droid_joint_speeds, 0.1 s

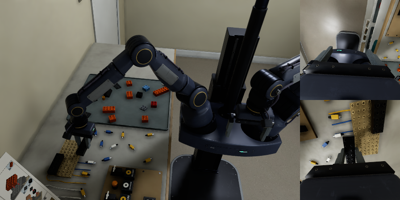R joints 52 27 -13 81 -4 55 -56, 279 -642 66, 0 0 -100, -8 -100 0, 31. L joints -42 20 10 100 -16 77 58, 308 -21 264, 0 0 -100, 0 -100 0, 110. Torso joints 480. Base. Camera 945 -304 906, -77 -7 -64, -12 99 4

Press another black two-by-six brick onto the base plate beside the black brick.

[-0.06, 0.31, 0.06, -0.52, -0.02, 0.30, -0.06, 1.00, 0.00, 0.00, 0.00, 0.00, 0.00, 0.00, 0.00, 0.00, 0.000, 0.000, 0.000, 0.00]
